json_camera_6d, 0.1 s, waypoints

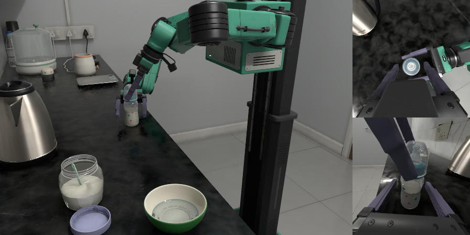R -156 -11 1067, 10 58 -81, -99 4 -9, 80. L -156 -83 1056, -49 79 36, 6 -38 92, 70. Camera 441, 0 -92 -38
{"right": {"position": [-0.156, -0.011, 1.067], "rotation": [0.019, -0.811, -0.585, -0.995, 0.044, -0.094], "gripper": 0.080}, "left": {"position": [-0.156, -0.083, 1.056], "rotation": [-0.868, -0.475, -0.140, 0.057, -0.378, 0.924], "gripper": 0.070}}

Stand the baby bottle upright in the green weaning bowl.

{"right": {"position": [-0.156, -0.019, 1.086], "rotation": [0.022, -0.808, -0.589, -0.994, 0.048, -0.102], "gripper": 0.080}, "left": {"position": [-0.156, -0.084, 1.056], "rotation": [-0.866, -0.478, -0.147, 0.056, -0.385, 0.921], "gripper": 0.070}}
